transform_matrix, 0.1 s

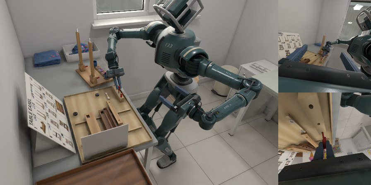R 404 -22 87, 0 70 -71, -100 0 0, 10. L 302 380 302, 34 -93 14, -94 -35 0, 110. Base. Camera 781 984 876, -37 -70 -61, -90 42 6
right matrix: 0.001 -1.000 0.002 0.404 -0.710 0.001 0.704 -0.022 -0.704 -0.002 -0.710 0.087; gripper: 0.010
left matrix: -0.048 -0.938 0.345 0.302 0.128 -0.348 -0.929 0.380 0.991 -0.001 0.137 0.302; gripper: 0.110
base: 0.000 0.000 0.000

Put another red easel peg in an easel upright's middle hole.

right matrix: 0.051 -0.999 0.004 0.403 -0.727 -0.035 0.686 -0.028 -0.685 -0.038 -0.728 0.116; gripper: 0.000
left matrix: -0.048 -0.937 0.345 0.301 0.128 -0.348 -0.929 0.380 0.991 -0.001 0.137 0.303
